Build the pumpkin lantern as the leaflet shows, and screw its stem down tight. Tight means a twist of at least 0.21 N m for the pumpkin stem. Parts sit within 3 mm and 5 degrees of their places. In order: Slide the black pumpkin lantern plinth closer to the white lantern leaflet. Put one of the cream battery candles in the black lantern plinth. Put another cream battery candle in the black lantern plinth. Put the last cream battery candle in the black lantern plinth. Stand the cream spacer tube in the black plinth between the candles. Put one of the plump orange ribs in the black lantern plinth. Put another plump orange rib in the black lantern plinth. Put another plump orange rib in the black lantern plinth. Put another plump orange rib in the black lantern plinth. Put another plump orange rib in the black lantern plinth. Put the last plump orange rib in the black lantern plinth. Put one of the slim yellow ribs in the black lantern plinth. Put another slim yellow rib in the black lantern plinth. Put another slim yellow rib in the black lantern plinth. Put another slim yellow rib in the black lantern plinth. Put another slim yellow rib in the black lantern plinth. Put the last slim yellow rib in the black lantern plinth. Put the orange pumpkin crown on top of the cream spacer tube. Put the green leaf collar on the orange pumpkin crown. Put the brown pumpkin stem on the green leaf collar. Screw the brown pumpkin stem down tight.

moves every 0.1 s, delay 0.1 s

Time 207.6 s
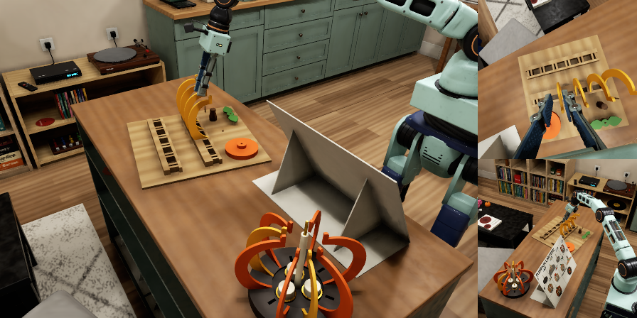C536 R472625526469595488465500594024e578546518

R497518500501501500500
R495527500
R495529499
R496525500
R496517499
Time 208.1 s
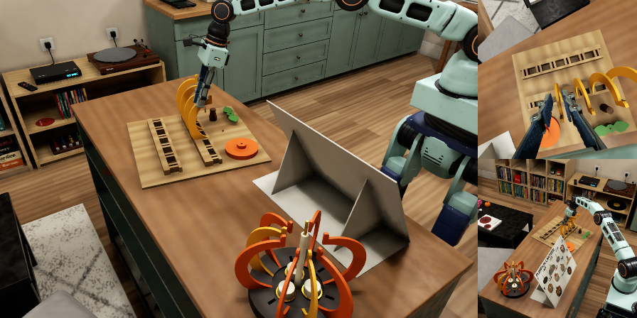C536 R470637525470595489465500594024e576552517

R498509499
hold
hold
R500499500500500500476
hold
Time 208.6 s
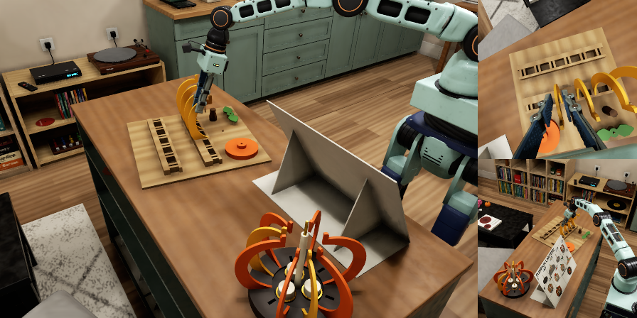C536 R469640525469595489465499594024e575556517

R500500500
hold
hold
hold
hold
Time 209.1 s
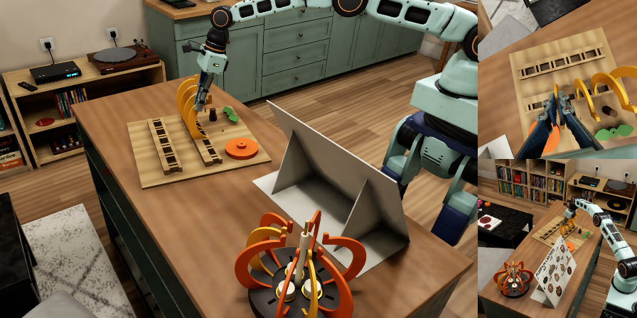C536 R469640525469595489465499594005e575556517

hold
R500493500
R500485500
R501480499
R501481497
R501485487500501501500
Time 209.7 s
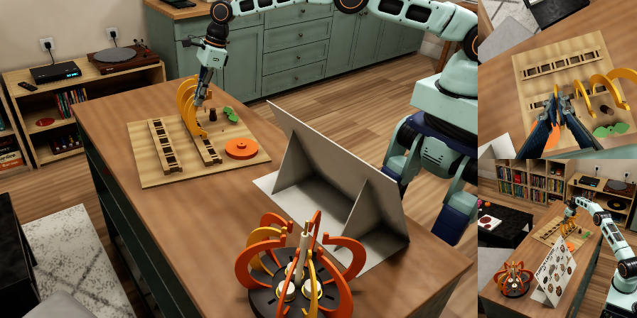C536 R469635525469595489466499594005e576554517

R502489475499501501500
R503489460498501501500
R504488449498501502500
R506488441498502502500
R507490439497502502500
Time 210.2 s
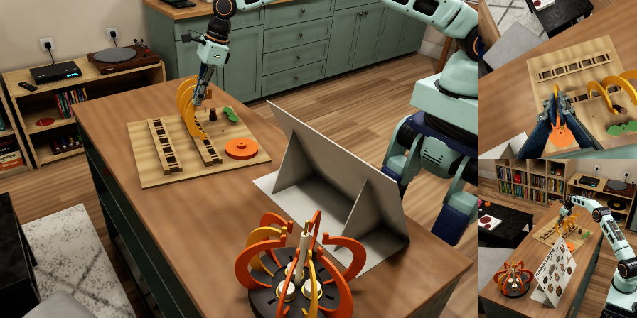C536 R470628509467594488467501594005e579541510

R506493440497501502500
R505495439497501502500
R506496439497501502500
R506497438497501503500
R506498439497502503500
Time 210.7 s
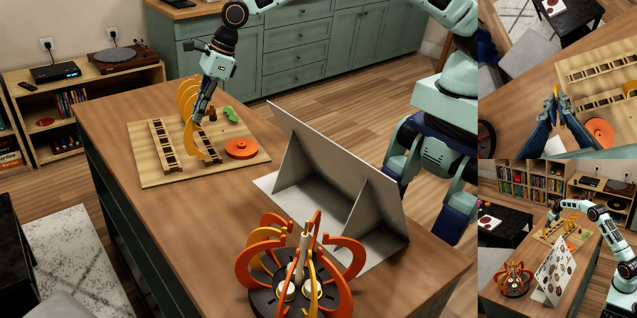C536 R473624476462591485470504595005e582531495

R506499439497502503500
R506499440497501503500
R506499440
R507500440498501502500
R507501438498501503500
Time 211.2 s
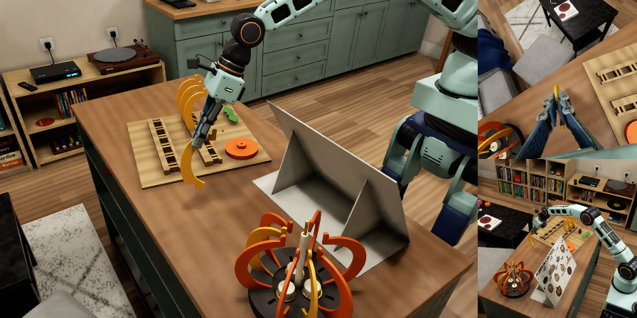C536 R476623443457589481472507596005e585530478

R508501439498500503500
R509501439498500503500
R509501441498500503500
R511502440498500502500
R512503440498499501500
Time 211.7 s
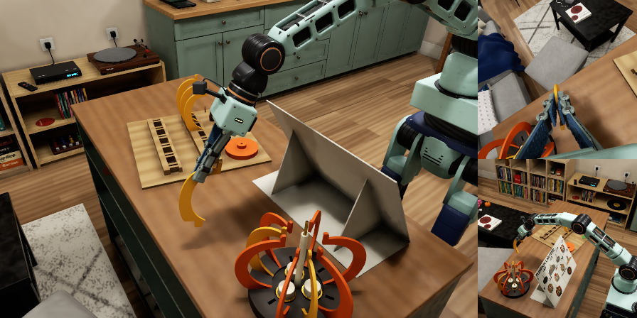C536 R481624410453586479472509596005e589536460

R514503442499498501500
R516503444500497501500
R519504448500497500500
R521505457501496498500
R524504465502494497500
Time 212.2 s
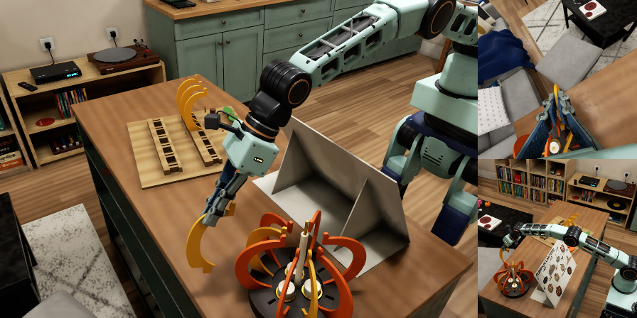C536 R489625380453585476469509595005e593549445

R526505473503493496500
R528506480504492495500
R525505487505492495500
R522504491504493496500
R513503496
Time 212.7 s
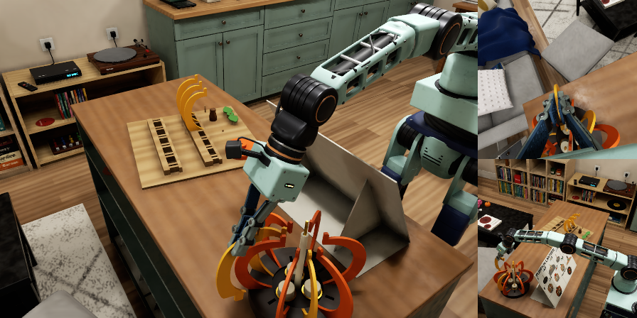C536 R502628366462590477458506591005e595556438

R504501499501499499500
hold
hold
R510503500502497498500
R521507500504494497500
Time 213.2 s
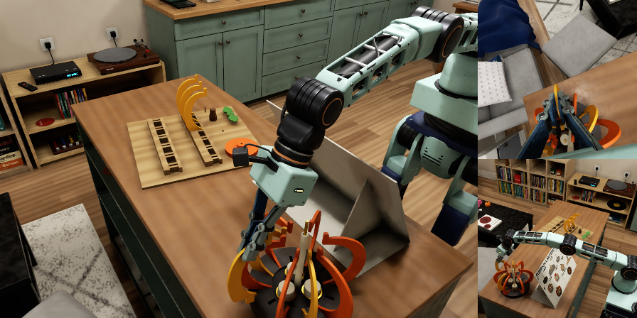C536 R506629365465591478455505589005e596557438

R523509500506491497500
R520508502506490497500
R511505502503494497500
R504502502
hold
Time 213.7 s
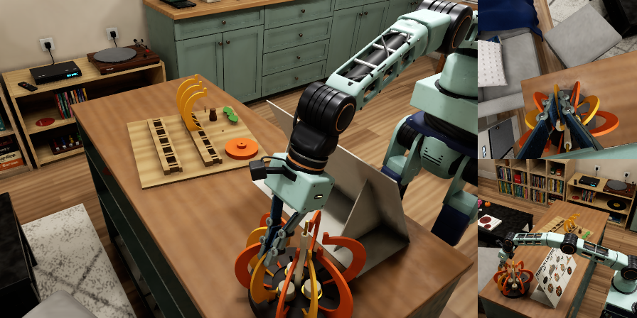C536 R515633365473594481444500583005e598552437

hold
R500500499
R501501499501500501500
R501501498
R501501498501500501500
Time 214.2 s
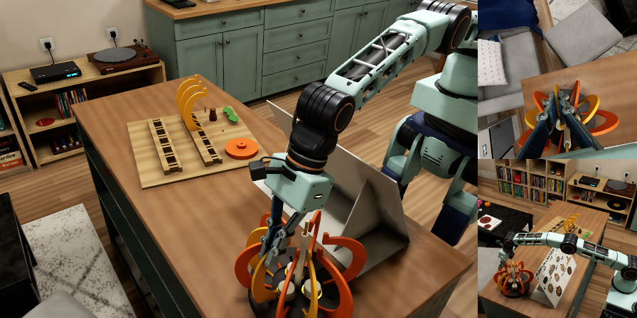C536 R515633365473594482444500583005e598553437

R500502500
R499503500
hold
R500502500
R500502500
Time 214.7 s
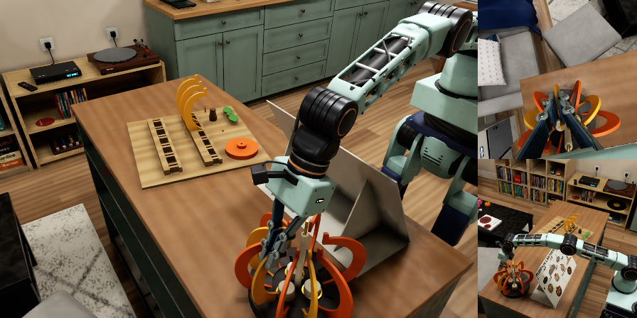C536 R515634365472594482444499583005e598554436

R500503500
R500503500
R500504501
R500505500
R500505500
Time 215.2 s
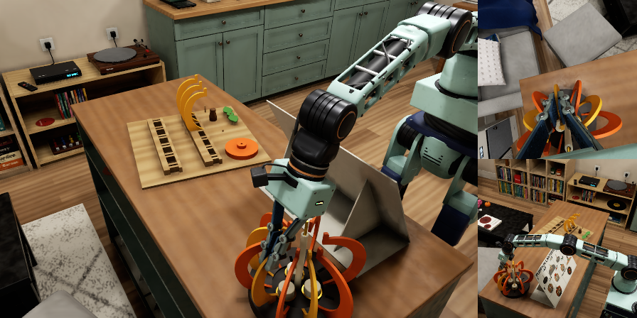C536 R515636365472594482444499583005e598554436

R500506500
R500505500
R500503500
R500502500
R500503500
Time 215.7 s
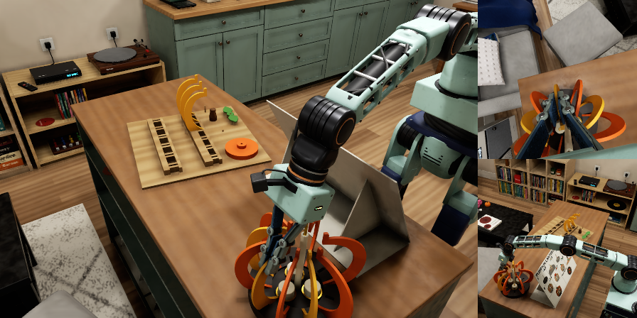C536 R515638365472594482444499583005e598555436

R500503500
R500502500
R500503500
R500504500
R500500500
hold
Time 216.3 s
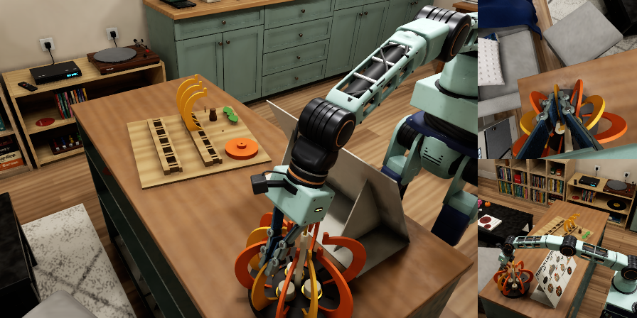C536 R515639365472594482444499583005e598556436

hold
hold
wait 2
R500500500500500500514
R500500500500500500511
hold
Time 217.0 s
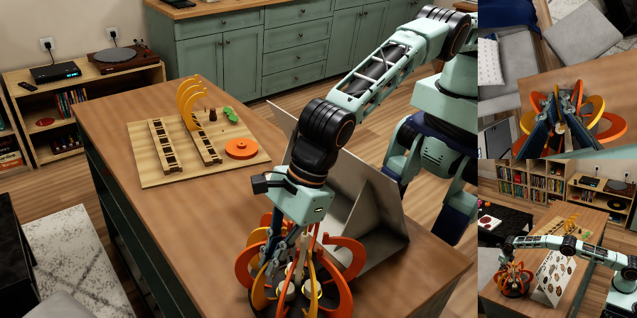C536 R515639365472594482444499583012e598555436

hold
hold
hold
hold
hold
